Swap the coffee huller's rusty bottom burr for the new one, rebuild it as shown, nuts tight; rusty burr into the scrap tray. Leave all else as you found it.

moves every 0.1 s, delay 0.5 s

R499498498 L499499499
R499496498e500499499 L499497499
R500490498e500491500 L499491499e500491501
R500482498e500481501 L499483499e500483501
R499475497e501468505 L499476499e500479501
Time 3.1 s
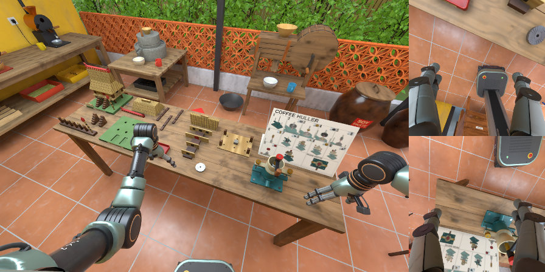C548 R615651304500600502400500502126t500425646i512574647m488574647e638563233 L441669353498600500600502498126t500575645i512426647m488426647e440624274 E502548

R499470497e501461508 L499471499e500477502
R499473497e500470504 L499474499e500477501
R499475497e500476501 L499476499e500478501
R500477497e500479500 L500478499e500478501
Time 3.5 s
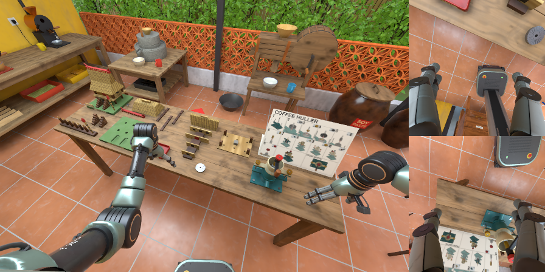C548 R615650304500600502400500502126t500425646i512574647m488574647e638564233 L441669353498600500600502498126t500575645i512426647m488426647e440624274 E502548

R500477497e500480499 L500479499e500478501
R500481497e499491494 L499482499e500478500
R499487498e498503492 L498488499e500484500
R499494498e499506495 Le500493501
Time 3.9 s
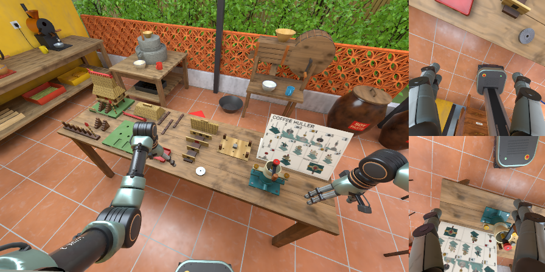C548 R615649304500600502400500502126t500425646i512574647m488574647e638560235 L441667353498600500600502498126t500575645i512426647m488426647e440625274 E502548

Re500503498
hold
hold
hold
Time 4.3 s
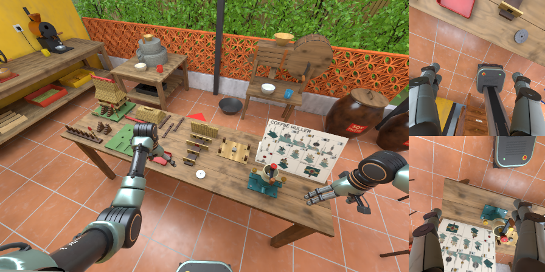C548 R615650304500600502400500502126t500425646i512574647m488574647e638561234 L441669353498600500600502498126t500575645i512426647m488426647e440625274 E502548

R490503494500506500500
R481509490500511500500t500504500i500496500m500496500
R476512488501514500500t500512500i500488500m500488500
R475513487500516499500
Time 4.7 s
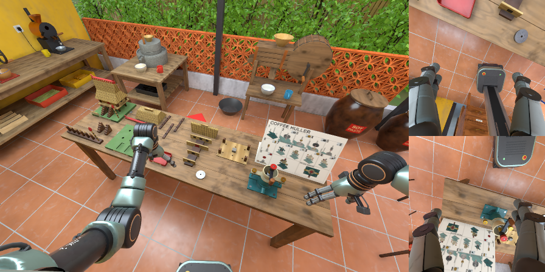C548 R615651304500600502400500502126t500425646i512574647m488574647e638563232 L441669353498600500600502498126t500575645i512426647m488426647e440624274 E502548

R474514488500517499500t500510499i500489499m500489499
R473514489500517500500t500507499i500490499m500490499
R474514489500516500500t500506500i500489500m500489500
R474515488500516500500t500506500i500488500m500488500
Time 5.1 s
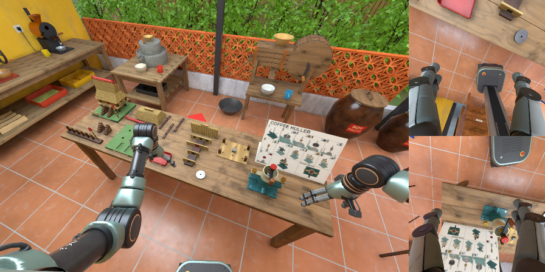C548 R610654301500600502401500513126t500427646i512571647m488571647e636573229 L441669353498600500600502498126t500575645i512426647m488426647e440624274 E502548

R478512489500513500500t500506500i500487500m500487500
R483509491500510500500t500508500i500488500m500488500
R490504494t500508500i500488500m500488500
Rt500509500i500488500m500488500
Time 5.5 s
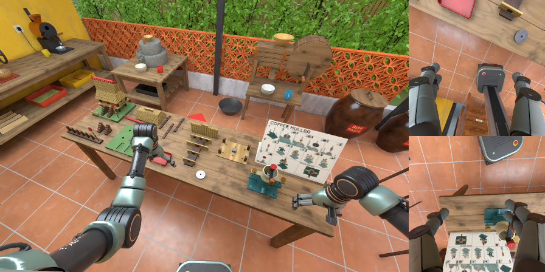C548 R599660296501600502407500537099t500440645i512556646m488556646e628593223 L441669353498600500600502498126t500575645i512426647m488426647e440624274 E502548

Rt500509500i500489500m500489500 L500499499
Rt500509500i500495500m500495500
Rt500509500i500496500m500496500
Rt500512500
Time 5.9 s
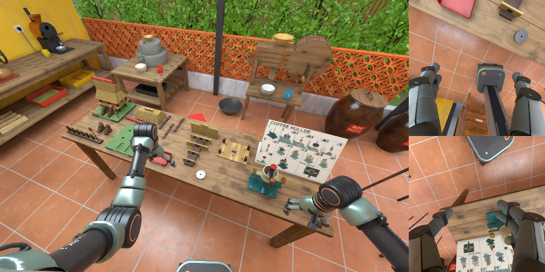C548 R591665292501600502415500553077t500448645i512542646m488542646e616608217 L441669353498600500600502498126t500575645i512426647m488426647e441624274 E502548

Rt500505499i500494499m500494499
R499498498t500502500i500499500m500499500
Rt500504500i500497500m500497500
Rt500513498i500492499m500492499
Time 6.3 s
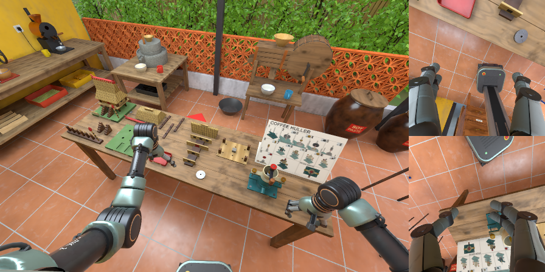C548 R591665292501600502415500553056t500458646i512532647m488532647e615609217 L441669353498600500600502498126t500575645i512426647m488426647e440624274 E502548

Rt500502500i500499500m500499500
Rt500499500i500503500m500503500
B503499502
B512495509
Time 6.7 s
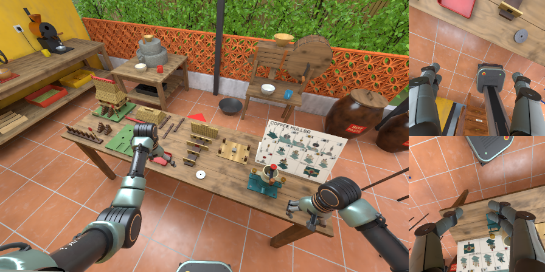C548 R591665292501600502415500553046t500465645i512528646m488528646e615608217 L441669353498600500600502498126t500575645i512426647m488426647e441624274 E502548

B526489518
B538484526
B548480531
B554478535
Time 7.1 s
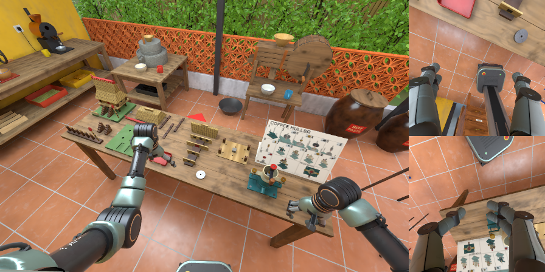C548 R591665292501600502415500553040t500470645i512527646m488527646e615608217 L441669353498600500600502498126t500575645i512426647m488426647e441624274 E502548

B556477538
B553479537
R497498496 B546482532
B537485526
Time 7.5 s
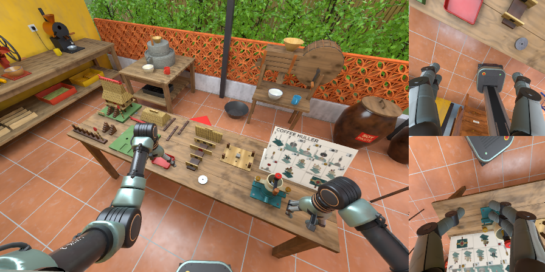C548 R591665293501600503415500553043t500469645i512529646m488529646e615609215 L442669354499600500600502498126t500575645i512426647m488426647e441624275 E502548

B525489518
B513495509
hold
hold
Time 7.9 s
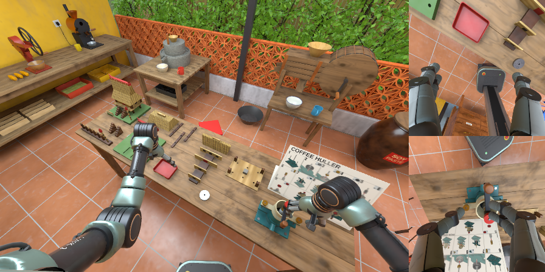C549 R590666292501600502415500553043t500469645i512529646m488529646e613608211 L441669352498600499600502498126t500575645i512426647m488426647e439623271 E502548

hold
hold
hold
hold
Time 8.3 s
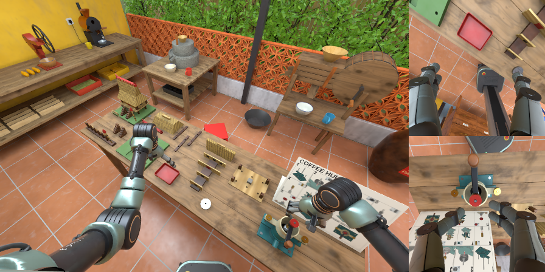C549 R590665291501600502415500553043t500469645i512529646m488529646e615608214 L441669351498600500600502498126t500575645i512426647m488426647e440624272 E502548

hold
hold
hold
hold
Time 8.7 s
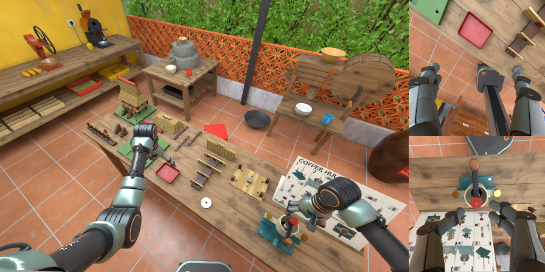C548 R591665292501600502415500553043t500469645i512529646m488529646e616608217 L441669353498600500600502498126t500575645i512426647m488426647e441624275 E502548

E488504
E462513
E430523
E410530
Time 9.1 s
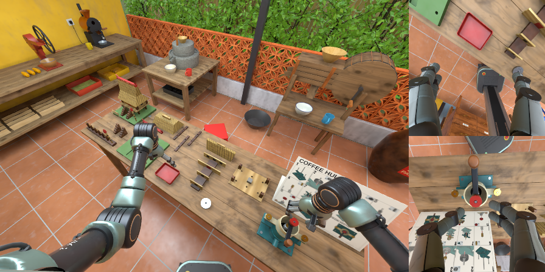C548 R591665292501600502415500553043t500469645i512529646m488529646e615608216 L441669353498600500600502498126t500575645i512426647m488426647e440624274 E502548

E408530
E429524
hold
hold
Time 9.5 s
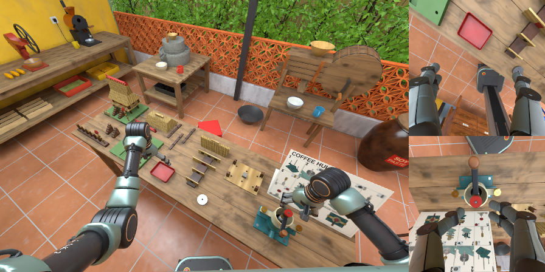C550 R585665300501600502411500546043t500469645i512529646m488529646e616608227 L431668348498600500600502506126t500575645i512426647m488426647e437623269 E497550

hold
hold
hold
hold
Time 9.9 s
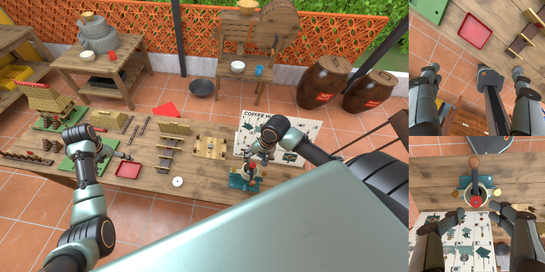C557 R555662327500600502401500512043t500469645i512529646m488529646e609605270 L394666318499600499591502541126t500575645i512426647m488426647e427621247 E476557

hold
R500507500
R501516501500501500500t500507499i500495499m500495499
R501522500t500503500i500497500m500497500
R501524499t500506499i500495499m500495499
R500520498t500515496i500488498m500488498
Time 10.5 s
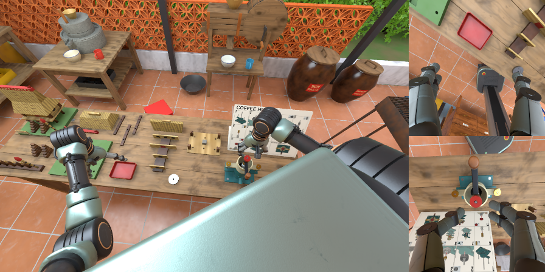C558 R551662330500600502400500508043t500469645i512529646m488529646e608605274 L390666314499600499590502544126t500575645i512426647m488426647e426620244 E474557

R502513499t500503500i500498500m500498500
R510505507t500496501i500503501m500503501
R517501510501500500500t500492503m500506502
R512500493i500503501
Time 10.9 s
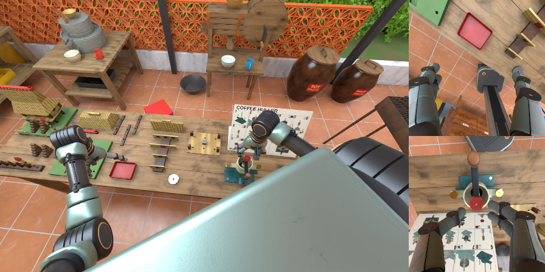C558 R552668330500600502400500509037t500473645i512527646m488527646e604609271 L390666314499600499590502544126t500575645i512426647m488426647e426620244 E474557

R503501472t500498501i500496500
R492502467i500492499
R484501474m500494499
R480499494m500494499
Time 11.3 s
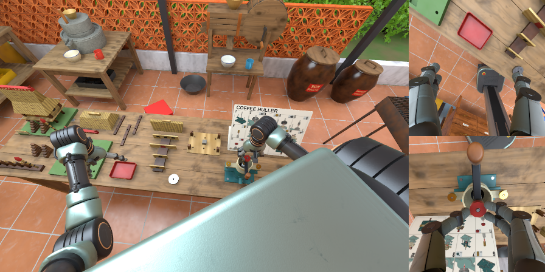C558 R553674331500600502400500509029t500478644i512524646m488522646e602611269 L390666314499600499590502544126t500575645i512426647m488426647e426620245 E474557

R480498513m500498500
R490499530
R500501538
R511499537t500505499
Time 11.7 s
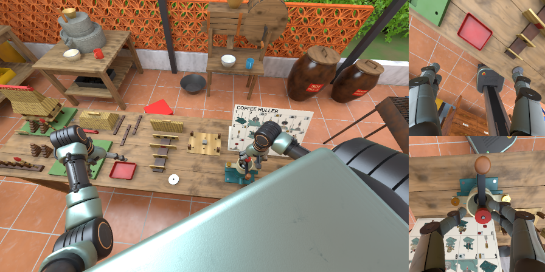C558 R554675324500600503400500509040t500472646i512528647m488531647e606608263 L390666314499600499590502544126t500575645i512426647m488426647e426620243 E474557

R518499524t500511498
R522498502
R520496483t500501500
R511496467
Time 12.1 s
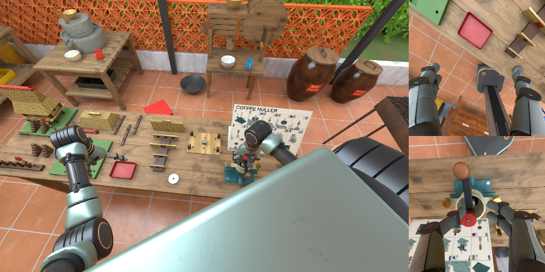C557 R548675328501600501400501509041t500468646i512526646m488526647e594618265 L390666315499600499590502544126t500575645i512426647m488426647e426620246 E474557

R501497459
R491498462i500489499
R483500472i500491499m500492498
R479500493i500498500m500492498
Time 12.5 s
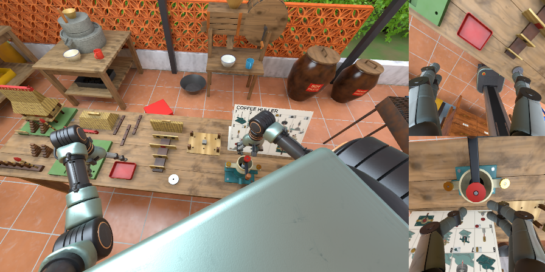C558 R554675337500600502400500509035t500474645i512526646m488526647e600613271 L390666314499600499590502544126t500575645i512426647m488426647e426620243 E474557

R481500515m500497499
R488501531m500499500
R499501537i500501500m500501500
R509500537
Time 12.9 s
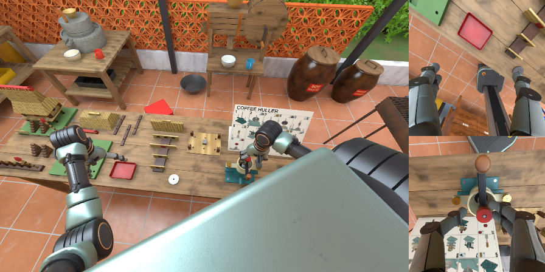C558 R555674324500600503400500509040t500473646i512528647m488532648e607607264 L391666314499600499590502544126t500575645i512426647m488426647e426620244 E474557

R517500526t500510498
R522499503t500505499
R520497483t500501500
R512496466
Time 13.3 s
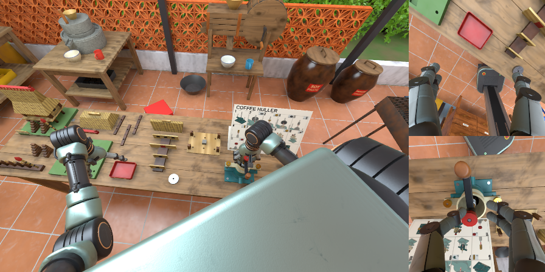C557 R548675328501600502400501509039t500469646i512525647m488525646e594618265 L390666315499600499590502544126t500575645i512426647m488426647e426620245 E474557

R502497459
R491499462i500489498
R482500474i500491498m500492499
R478500496i500497500m500491499
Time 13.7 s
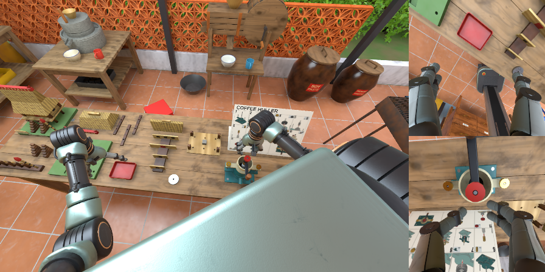C558 R554675337500600502400500509036t500473645i512526647m488526646e600613271 L390666314499600499590502544126t500575645i512426647m488426647e426620243 E474557

R479500515i500500501m500497500
R487499531i500501501m500499500
R499498537i500501500m500501500
R508498537
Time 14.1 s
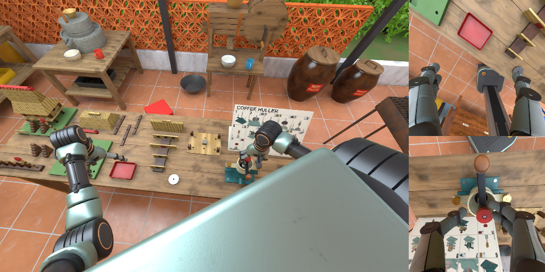C558 R555674324500600503400500509040t500473646i512528647m488532647e607607264 L391666314499600499590502544126t500575645i512426647m488426647e426620244 E474557

R516500524t500512498
R522499502
R521498481t500501500
R512497466t500499500
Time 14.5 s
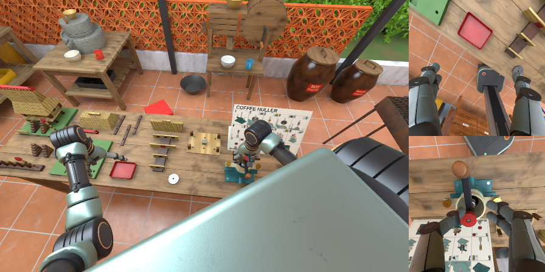C557 R547675328501600501400501509042t500467647i512525647m488525646e593618265 L390666315499600499590502544126t500575645i512426647m488426647e426620245 E474557

R501498459
R491500463i500491498
R483501473i500494499m500492499
R479501494i500498500m500492499
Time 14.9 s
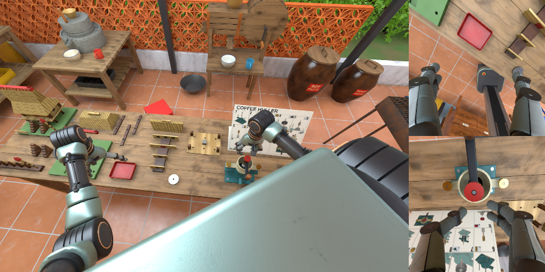C558 R554675337500600502400500509035t500474645i512526647m488526646e599613271 L390666314499600499590502544126t500575645i512426647m488426647e426620243 E474557

R480500515m500498500
R489500530
R501501536
R511499537
